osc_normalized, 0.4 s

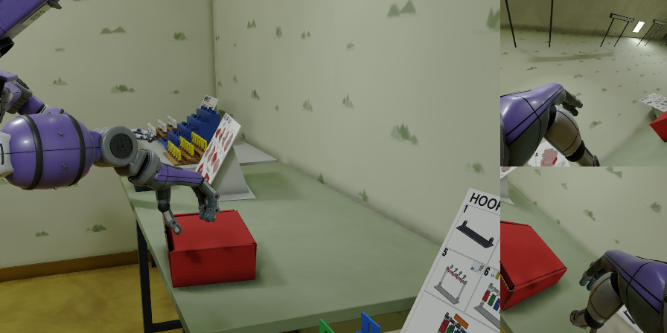R 553 -257 975, 23 13 -97, 84 47 26, 43, tips 15 18 124, 21 76 125, 4 76 125, -13 77 122. L 420 455 973, 76 -48 -44, -37 24 -90, 96, tips 15 12 123, 20 -106 124, 4 -96 125, -13 -102 123. Base. Camera 548 -1330 1305, 11 97 -21, 99 -12 -3

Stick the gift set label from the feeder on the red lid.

[0.000, 0.000, 0.000, 0.000, 0.000, 0.000, 0.09, 0.000, 0.000, 0.000, 0.000, 0.000, 0.000, 0.000, 0.000, 0.000, 0.000, 0.000, 0.000, 0.000, 0.000, 0.000, 0.000, 0.000, 0.000, -0.49, 0.000, 0.000, 0.000, -0.019, 0.002, -0.001, 0.013, 0.199, -0.255, 0.020, 0.284, -0.338, 0.000, 0.000, 0.000]
